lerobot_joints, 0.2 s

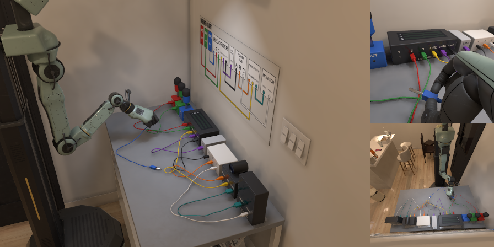R joints -15 -6 131 -17 -81 61, 543 93 878, 32 35 -88, 76 -64 2, 2, tips 23 40 128, 24 69 131, 8 54 76, -13 52 67. Torso joints 601. Base. Camera 211 -1566 1894, 26 81 -52, 95 -32 -1
{"j1.pos": -15.4, "j2.pos": -6.4, "j3.pos": 130.8, "j4.pos": -17.3, "j5.pos": -81.0, "j6.pos": 60.8, "grip.pos": 2, "thumb_x.pos": 23.3, "thumb_y.pos": 40.4, "thumb_z.pos": 128.1, "index_x.pos": 24.3, "index_y.pos": 69.2, "index_z.pos": 130.6, "middle_x.pos": 8.1, "middle_y.pos": 53.9, "middle_z.pos": 75.8, "ring_x.pos": -13.5, "ring_y.pos": 51.8, "ring_z.pos": 67.1, "t1.pos": 600.6, "forward.pos": 0.0, "left.pos": 0.0, "turn_left.pos": 0.0}

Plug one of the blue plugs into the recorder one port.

{"j1.pos": -16.5, "j2.pos": -5.9, "j3.pos": 130.3, "j4.pos": -19.2, "j5.pos": -81.3, "j6.pos": 62.9, "grip.pos": 0, "thumb_x.pos": 26.1, "thumb_y.pos": 56.7, "thumb_z.pos": 119.5, "index_x.pos": 27.0, "index_y.pos": 55.4, "index_z.pos": 122.6, "middle_x.pos": 8.1, "middle_y.pos": 53.6, "middle_z.pos": 75.8, "ring_x.pos": -13.5, "ring_y.pos": 51.1, "ring_z.pos": 67.3, "t1.pos": 600.6, "forward.pos": 0.0, "left.pos": 0.0, "turn_left.pos": 0.0}
